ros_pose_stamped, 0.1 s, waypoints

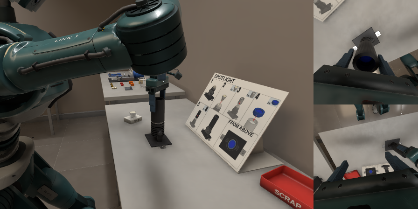R 394 -136 332, 0 0 -100, 0 100 0, 110. L 482 78 156, 0 1 -100, -75 -66 -1, 70. Base. Camera 209 -683 419, 32 90 -30, 94 -33 0
right_pose: {position: {x: 0.3937, y: -0.1364, z: 0.3316}, orientation: {x: 0.001, y: 1.000, z: 0.000, w: 0.000}}
right_gripper: {position: 0.1100}
left_pose: {position: {x: 0.4815, y: 0.0778, z: 0.1557}, orientation: {x: -0.910, y: 0.415, z: 0.000, w: 0.003}}
left_gripper: {position: 0.0701}
base: {forward: 0.0000, left: 0.0000, turn_left: 0.000}

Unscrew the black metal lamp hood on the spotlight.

right_pose: {position: {x: 0.3938, y: -0.1364, z: 0.3313}, orientation: {x: 0.001, y: 1.000, z: 0.000, w: 0.000}}
left_pose: {position: {x: 0.4813, y: 0.0779, z: 0.1560}, orientation: {x: -0.910, y: 0.416, z: 0.001, w: 0.003}}
left_gripper: {position: 0.0727}
base: {forward: 0.0004, left: -0.0003, turn_left: 0.000}
